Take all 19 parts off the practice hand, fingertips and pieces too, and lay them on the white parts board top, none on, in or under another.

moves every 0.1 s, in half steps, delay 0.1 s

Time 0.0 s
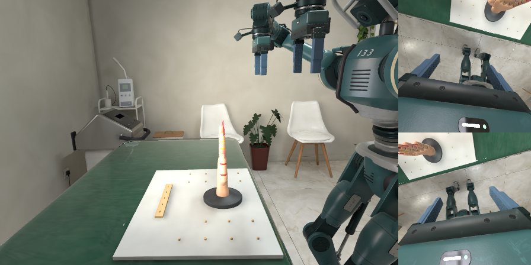C514 R561506496500600500504500600110e597464561 L569505410500600501504499600110e617454352

hold
B504502500
B515509500
B529517500
B541523500
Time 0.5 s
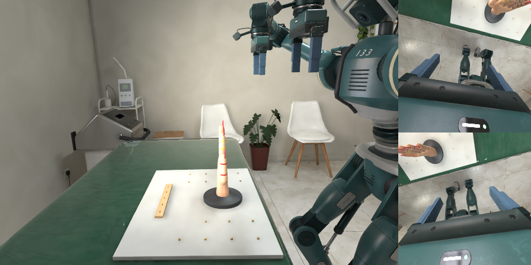C514 R558506495500600500504500600110e594464559 L566504408500600500504500600110e615454351

B547526500
B547526500
B540523500
B529516500
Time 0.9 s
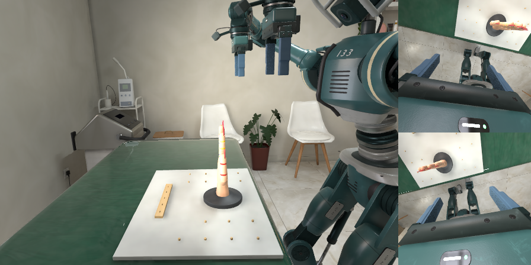C514 R537507484501600500504500600110e576464550 L545505397500600501504499600110e596454341

B513508500
hold
hold
hold
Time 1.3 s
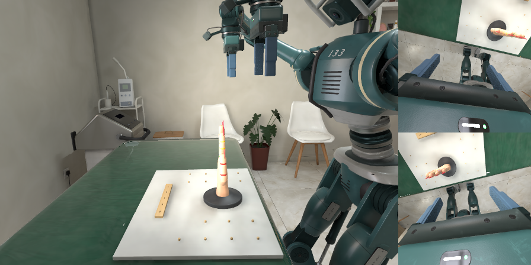C514 R532506481501600500504500600110e567464545 L540505395500600501504499600110e588454337

hold
hold
hold
hold
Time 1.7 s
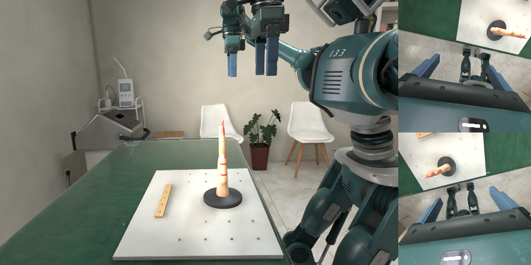C514 R532506481500600500504500600110e568464546 L540505395500600501504499600110e588454337

hold
hold
L500500498
L500498494
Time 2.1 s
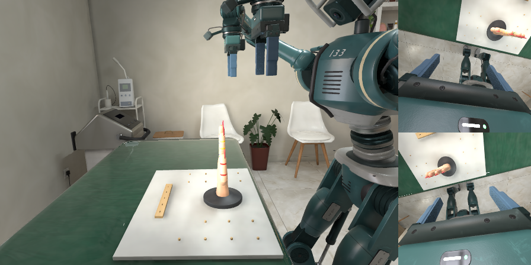C514 R532506481500600500504500600110e568464546 L540505395500600501504499600110e588454337

L498498488500498502500
L494498482502498504500e516502490
L494498474502498504500e522502488
L495496468502496504500e526504484
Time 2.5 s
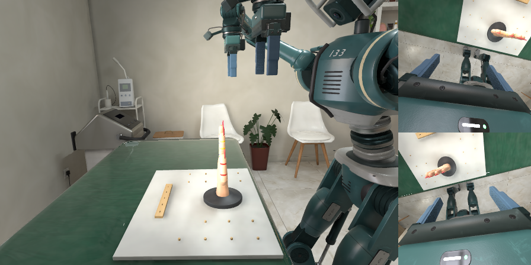C514 R532506481500600500504500600110e568464546 L539505392499600501503499600110e590454336

L495496462504496506500e530508481
L495496456504496506500e534510477
L495498450506496506500e536514475
L495500446506496508500e541520473
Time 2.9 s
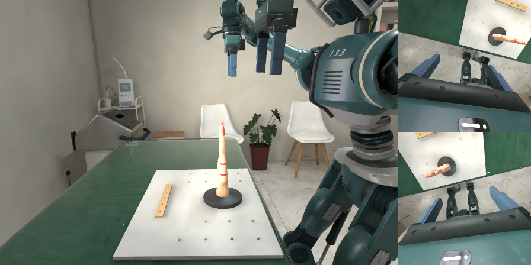C514 R532506481500600500504500600110e568464546 L538504383495600504501496600110e596456332

L497504444506496508500e543526471
L499506442508496508500e545530471
L499510442510498508500e545534471
L501516444510500508500e541540471
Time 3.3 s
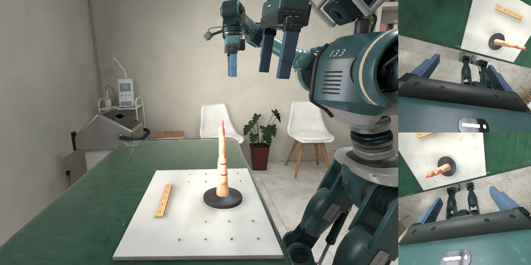C514 R532506481500600500504500600110e568464546 L538505371488599510498490599110e605461326

L501522450512502508500e539548469
L501528454514506508500e535554471
L501534462514508508500e529558473
L497540470514512508500e520564474
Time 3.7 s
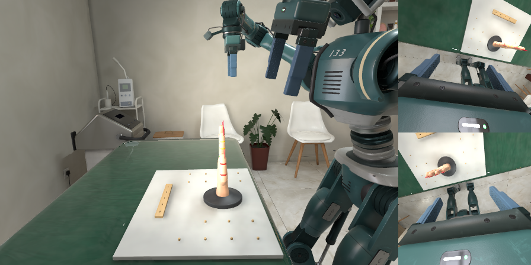C514 R532506481500600500504500600110e568464546 L538509362483597519501481598110e613472319

L494544482514516510500e510568478
L490546494514520510500e502568482
L488546508514522508500e494568484
L486544518514526508500e484566488
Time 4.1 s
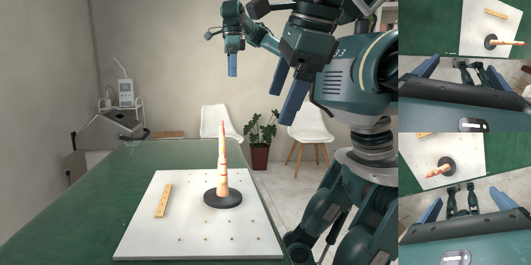C514 R532506481500600500504500600110e568464546 L536520358479592533517470594110e616486314

L481540528512530510500e474562492
L479536536510532510500e464556495
L479530542508534508500e456554501
L481524546508536508500e448548503
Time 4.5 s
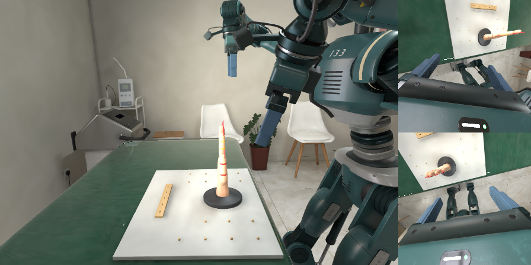C514 R532506481500600500504500600110e568464546 L533528365482587545539464585110e611499312

Re502498500 L481518550506538508500e446532509
L481512554502540508500e440520511
L479504558498542510500e434514515
L479504558496542510500e434500517
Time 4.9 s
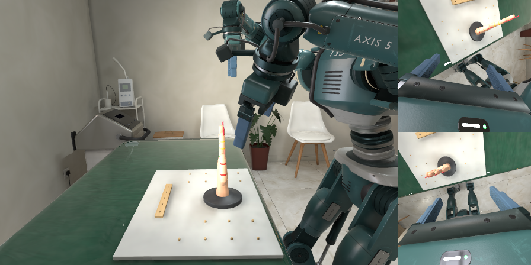C514 R532506481500600500504500600110e568464546 L529531376491585552563465569110e600507314

L485502552492540508500e442492517
L487496548490540510500e438484523
L487496546488540510500e442478523
Re500498498 L487496540486538510500e448470525
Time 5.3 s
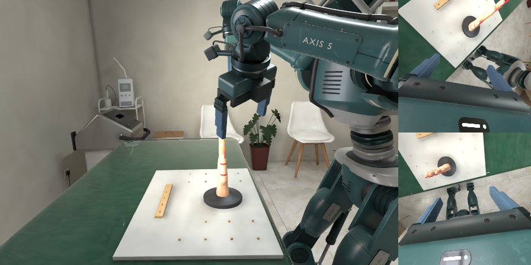C514 R532506481500600500504500600110e568464545 L526531385499587548581472551110e586506318

L487492534484534510500e451464527
L489490528482532510500e457456527
L492490522480532510500e466452525
L492490516480528510500e472452525
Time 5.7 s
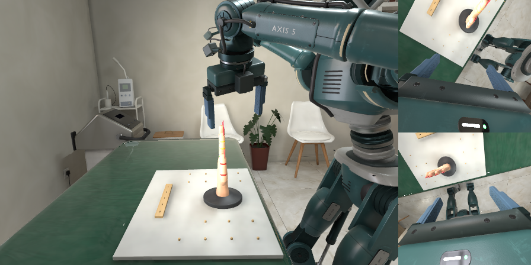C514 R532506481500600500504500600110e568463545 L523529393505593535595485528110e575499324

L490486512480524508500e474456526
L490486506480522508500e478456526
L492486502480520508500e484456524
L492486500482518506500e490456522
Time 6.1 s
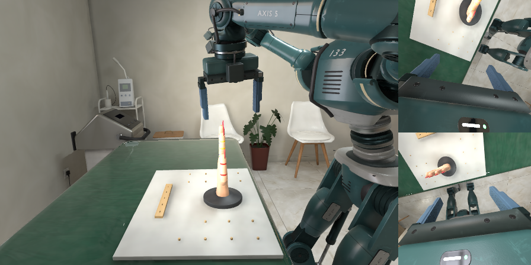C514 R532506481500600500504500600110e568464545 L521527395504598520599493512110e570489329

L492486498484514506500e492460520
L492486494484512506500e496464518
L494488494486510504500e498468516
L496488494488508504500e498474514
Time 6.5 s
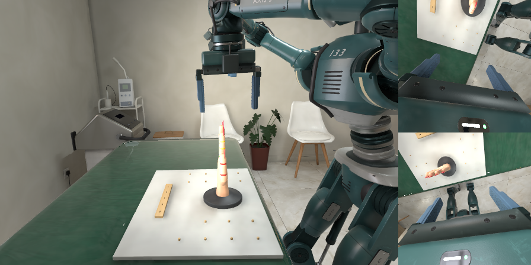C514 R532507481500600500504500600110e568464545 L519524395502600507600498501110e568480333

L496490494490506502500e500478510
L498494496492504502500e500484508
L498496498496502502500
hold
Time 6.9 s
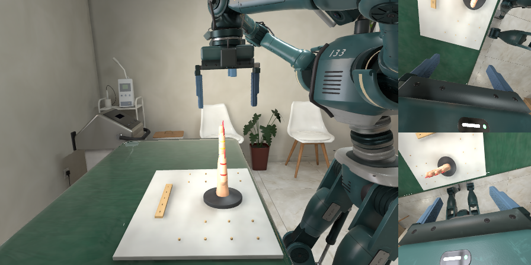C514 R532506481500600500504500600110e568464545 L518522394500600501600500498110e568476336

hold
hold
R492508510500506500460 L500502518500500500460
R486516518500514500460 L501504540498500500460
R482520522500522500460 L503506568498500500460
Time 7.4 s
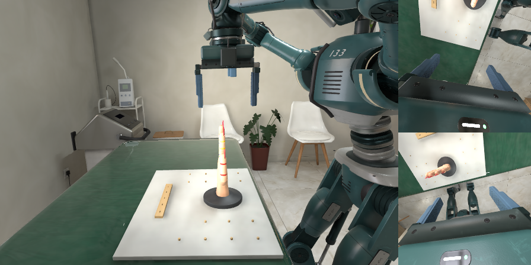C514 R532506481500600500504500600110e568464546 L518522394500600500600500497110e567475337

R484522522500528500460 L502508586500500500460e463480553
R484524520500532500460 L504512598500500500460e459478565
R486526518500532500460 L504514606500500500460e455482575
R486526516500532500460 L504518612500500500460e454488581
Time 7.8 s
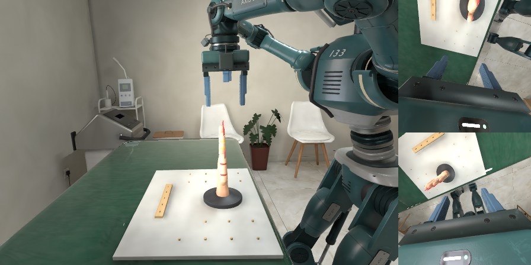C514 R528512486501600500525500597070e569466548 L519524412500600500600500497070e560472347

R488528514500532500463 L504522612500500500463e458492585
R490530512500532500500 L504526610e462498587
R494532510500532500500 L502530604e468504583
R496532508500530502500 L503532578
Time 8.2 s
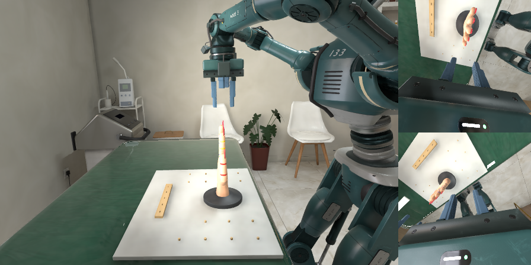C514 R525518489501600500547500588034e569468550 L520529435500600499600500497034e550470366

R496530504500528502500 L501528546
R498522500500526500500 L500520522
R500514500500518500500 L498512506
R500506500500510500500 L500506500
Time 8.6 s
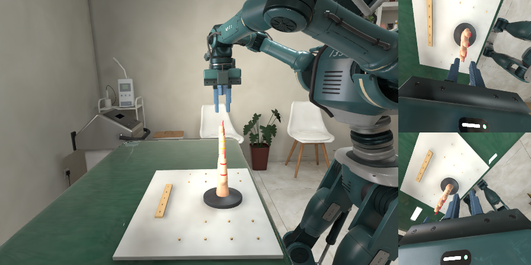C514 R524523490500600500563500578024e569469551 L521534447500600499600500497024e547472376

hold
hold
hold
L502524502500500500488
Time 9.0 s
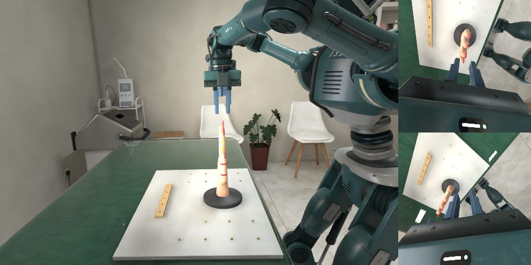C514 R524525490500600500568500573024e569469551 L521535447500600500600500497024e546472376

L504546506
L504546504
L502530502
L502514500
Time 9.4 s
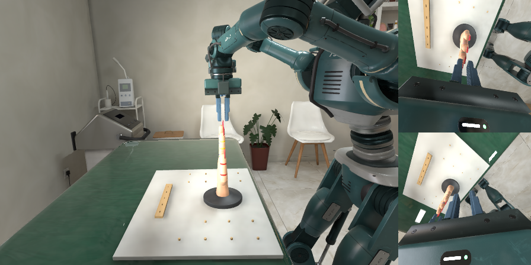C514 R524525490500600500568500574024e569469551 L522542448500600500600500497012e545475377

hold
hold
L498500500500500500488
hold
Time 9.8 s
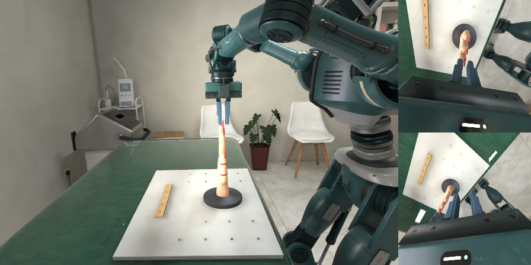C514 R524524490500600500568500574024e569469551 L522544448500600500600500497012e545476376

hold
hold
R500500504 L500498500
R500500522500506500500 L500486500e506486500
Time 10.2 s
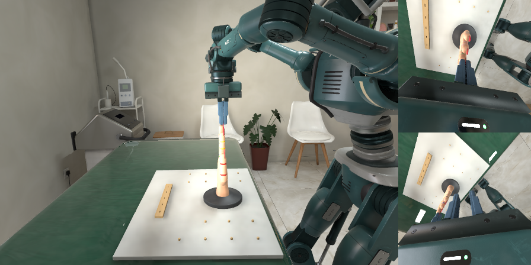C514 R524524490500600500568500574024e569469551 L522544448500600500600500497001e545476377

R499498540500512500500 L502470500
R499496544500520500500 L504450496
R497496532500526500500 L504442486
R496502494500528500500 L509472460500500494500
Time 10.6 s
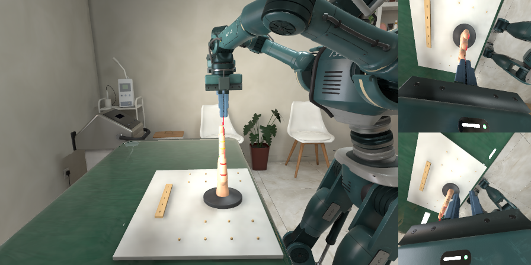C514 R524524497500600500574500568024e572471555 L522538448500600500600500497001e546473376

R497506456500530500500 L515516436500500488500
R495512436500530500500 L517554428500500480500e503532442
R495514432500528500500 L519574436500500476500e499540454
R497516438500528500500 L519582448498500474500e495548466
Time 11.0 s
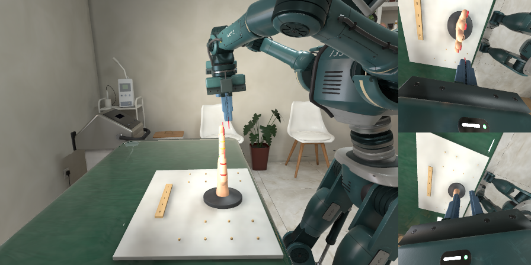C514 R523526489500600500588500548024e569469551 L525541435510599500599490497001e548475366

R497516440500528500500 L517584452499500472500e492554474
R499518438498528500500 L515586452499500472500e492558478
R499518438498530500500 L515588454498500474500e494560480
R497520440500530500500 L515590456498500474500e494558488
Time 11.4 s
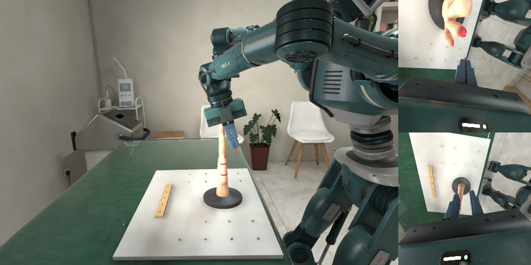C514 R523529476500600500596500529024e563467541 L529559425530595499595470497001e546486360

R499522440500528500500 L513588460500500474500e494558494
R499526440500528500500 L513590462500500474500e494558500
R499528442498528500500e481498448 L513590462498500474500
R499532444498522500500 L511590466498500474500
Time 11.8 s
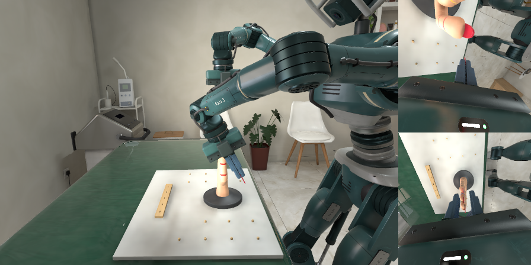C514 R522534463500600500600500507024e557466529 L532578416548588499588452497001e545499358

R499532450500516500500 L509588472498500474500
R499526468500508500500 L508586478498500480500
R498514486 L506574486500500486500
R500506496 L502544492
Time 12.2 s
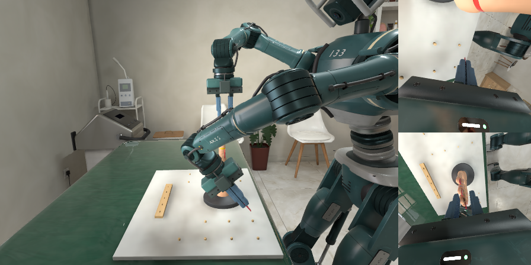C514 R522540455501600500600499497024e554467520 L534595411562579498579438498001e544513363

L500516498
hold
hold
R492512500500500500488 L498518500
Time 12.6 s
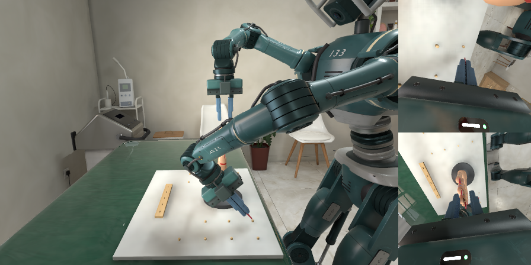C514 R522541454500600500600500497024e553468520 L534600410564577498577436498001e544518364

R488524498 L498534500
R490526498 L500534500e498518516
R496518500 L500520500e496508514
L500510500
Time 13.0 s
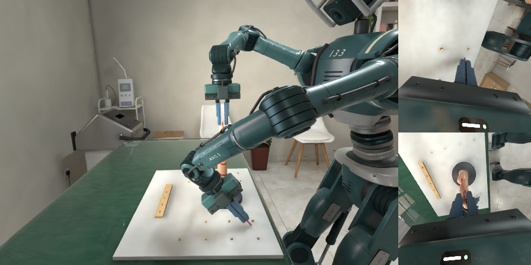C514 R520545454500600500600500497012e552470519 L534606410564577498577436498001e544521366

hold
hold
R500500500500500500488 L500502500500500500515
L500502500500500500511
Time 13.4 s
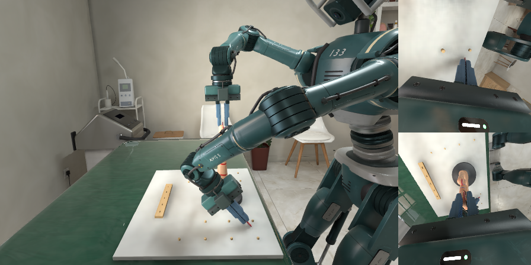C514 R520545454500600500600500497012e552470519 L534607410564577498577436498001e544521367

hold
hold
R500498500 L498496500
R500488500 L488482500
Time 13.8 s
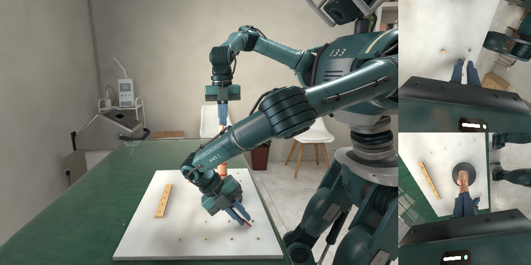C514 R520545454500600500600500498001e552470519 L534607410564577498577436498012e544521367

R500472502 L476464502
R500454512 L476438504500500506500
R500450526 L482414504500500514512
R503484552500500494500 L490400506500500522500e507420454
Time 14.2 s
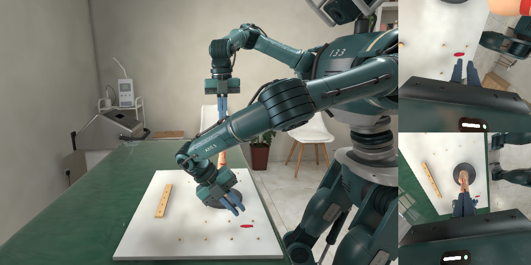C514 R520538455500600500600500497001e553468520 L530597410562579498579438498012e543518367

R507532576500500486500 L492396508502500526500e511416454
R506568582500500478500 L490394514501500530500e517414460
R509580572499500472500 L490394518501500530500
R509588562499500468500 L490394524499500530500
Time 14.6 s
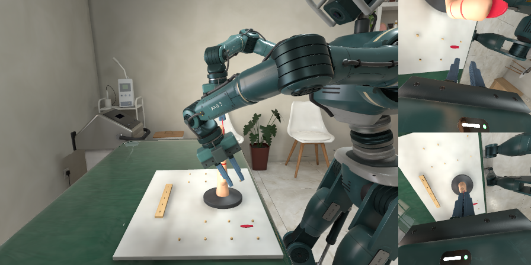C514 R521544468509600500600491497001e555471530 L528578412547588499588453497024e546500357

R509590556499500468500 L487398532499500530500
R509592552501500468500e484562506 L487402544501500530500e510436508
R507594548501500470500 L485410556501500530500e506438522
R509596540501500470500 L485426576501500530500e497446542
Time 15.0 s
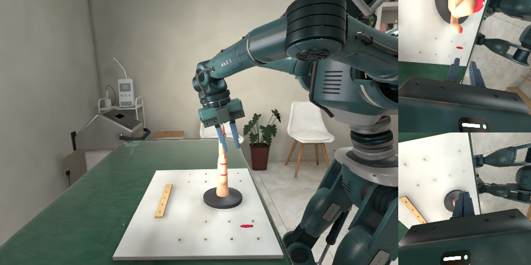C514 R524565482535594499594465497001e552486535 L525553420522597499597478497024e549486355

R509598536499500468500 L484444588499500530500e491454558
R507600530499500468500 L488466586500500524500e487468562
R506600524499500470500 L493484572500500518500e489480554
R506594516500500476500 L495496546
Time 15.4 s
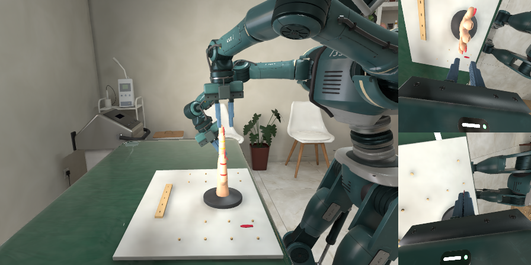C514 R525586490556583498583444498001e548502531 L522543438503600499600497497024e547476366

R506578510500500484500 L500500522
R504544504500500492500 L500500508502500500500
R500516500
hold
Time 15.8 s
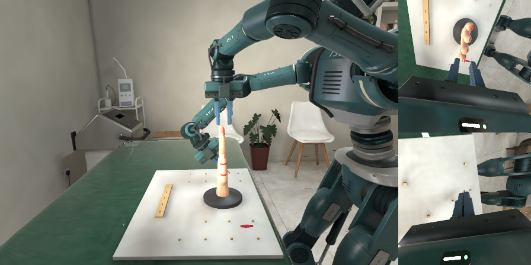C514 R526599491564576498576436498001e547517524 L522543442500600500600500497024e546475371

hold
R500518500 L500516498500500500488
R500536500 L500530500
R500536500 L500530500
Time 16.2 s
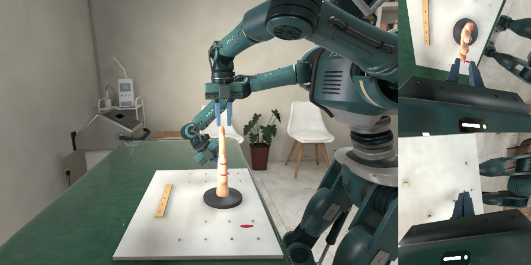C514 R526601491564577498577436498001e547518523 L522544442500600500600500497022e546476371

R498522500 L500518500
R500508500 L500508500
hold
hold
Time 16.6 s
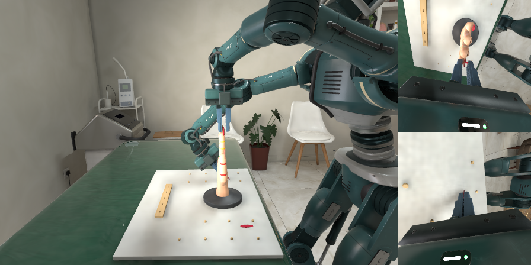C514 R526606491564577498577436498001e547522521 L522548442500600500600500497012e545478371

R500502500500500500514 L500500500500500500488
R500502500500500500511
R500500500
hold
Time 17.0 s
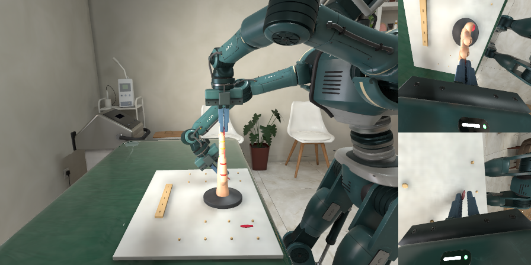C514 R526606491564577498577436498012e547522521 L522548442500600500600500497002e545478371

R498496500 L500498500
R486484500 L500486500
R476464502 L500472498
R476438500500500506500 L502458486
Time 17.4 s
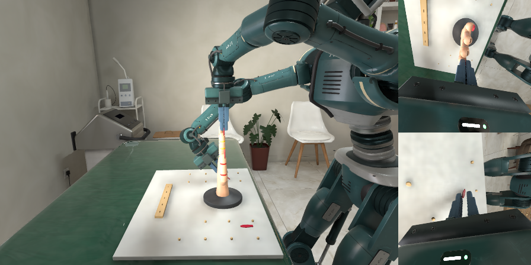C514 R524604491564577498577436498012e547522520 L522546442500600500600500497001e545478371

R482416498500500514512 L509460470e516478474
R490400496502500522500 L515496448500500494500e517494456
R496398492501500528500 L519542432500500486500
R496398488501500530500e521398550 L519572428498500476500
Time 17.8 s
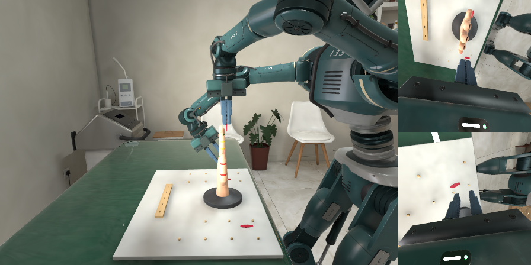C514 R521588491557582498582443498021e546509527 L523541436501600500600499497001e548475365

R498400484501500530500 L519580434499500472500
R500400478501500530500 L519582440499500468500
R501402470499500532500 L519584444499500468500
R501408456499500532500 L517586448499500468500e496556484
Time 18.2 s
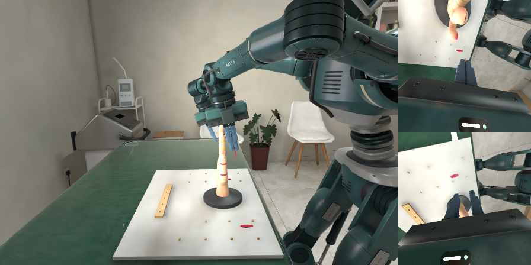C514 R521564487533594499594467497024e551489536 L528560421524597499597476497001e549486356

R503418442499500530500 L517588450499500470500e496550492
R501434426501500530500 L517590450499500470500e494558498
R500452414501500528500 L515590454501500470500e494562502
R498472414502500524500e497476468 L513590458501500468500e492566512
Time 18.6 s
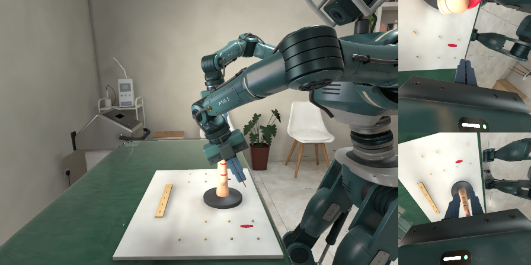C514 R521548473511599500599489497024e555475535 L532578410545589498589455497001e548498354

R497488428500500518500e491476448 L513590464499500470500e490568522
R497498454e495480458 L510586474498500476500e491564528
R498500476 L506574482498500484500
L502544492500500492500
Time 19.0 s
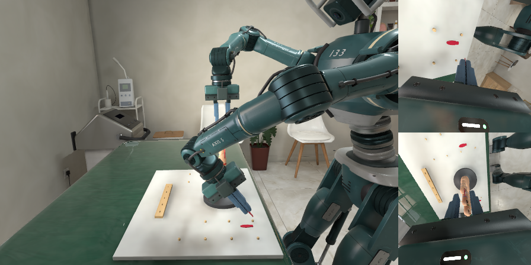C514 R520546460500600500600500497024e554470524 L534597403563578498578437498001e546512358

R500500500
hold
L500500500
R500504500500500500488 L500504500
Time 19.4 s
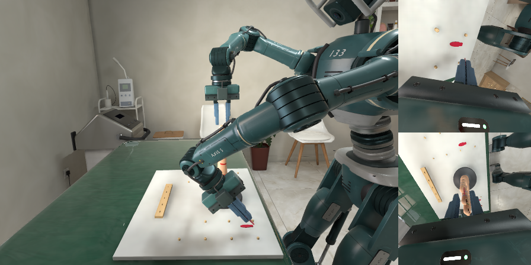C514 R520546460500600500600500497024e553470524 L534601403564576498576436498001e545517360

R498516500 L500518500
R498528500 L498534500
R498530500 L498532500
R500522500 L500520500
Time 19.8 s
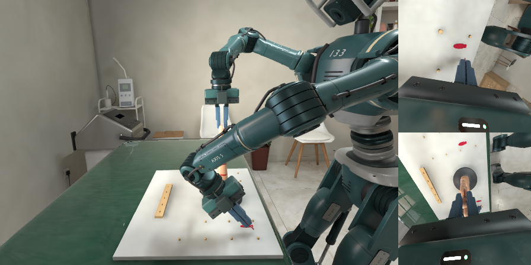C514 R520549460500600500600500497012e553471523 L534605403564576498576435498001e545519361

L500510500
hold
hold
R500500500500500500488 L500500500500500500514
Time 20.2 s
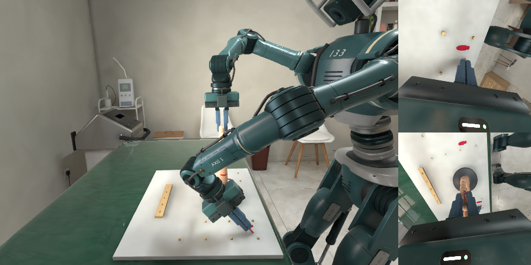C514 R520551460500600500600500497012e552473523 L534607403564577498576436498001e546521362

L500500500500500500511
hold
hold
R500498500 L498498500
